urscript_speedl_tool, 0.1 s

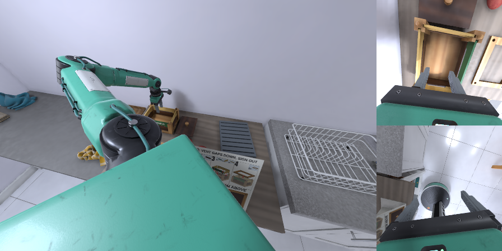R 495 456 -161, 0 100 0, 21 0 -98, 110. L -209 597 701, 1 100 1, -25 1 -97, 50. Base. Head 58 48. Camera 748, 0 75 67, 100 0 0

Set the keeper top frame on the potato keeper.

speedl(in_tool([0.000, 0.000, 0.000, 0.00, 0.00, 0.00]), a=5) # right
rq_move(0) # right
speedl(in_tool([0.013, 0.214, -0.001, 0.00, 0.00, 0.00]), a=5) # left
rq_move(140) # left
set_base([0.000, 0.000, 0.00])
set_head([0.00, 0.00])
